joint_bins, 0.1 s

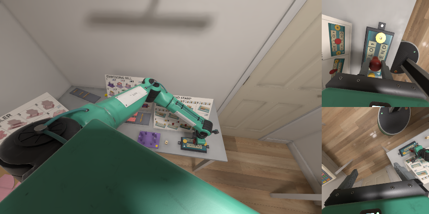R joints 47 77 -24 127 -83 114 -134, 406 -412 494, 0 0 -100, 0 100 0, 110. L joints 70 7 -113 84 70 -64 -161, 486 -47 75, 0 0 -100, -92 -38 0, 32. Torso joints 842. Base. Head 29 52. Camera 122 33 827, 54 30 -78, 48 -88 0

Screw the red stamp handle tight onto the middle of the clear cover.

128 128 128 128 128 128 128 255 128 128 128 128 128 128 128 3 128 128 128 128 128 128
